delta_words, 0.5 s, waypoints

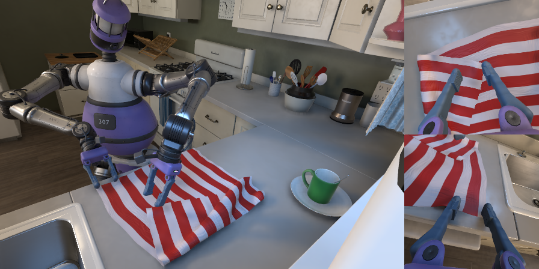R -297 538 597, 56 47 -68, -78 0 -63, 45. L -106 482 479, -29 91 -29, -71 0 71, 42. Camera 1471, 3 49 87, 100 -7 0

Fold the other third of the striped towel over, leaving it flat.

R down 3 tipaway 0 L right 2 down 22 away 3 ccw 3
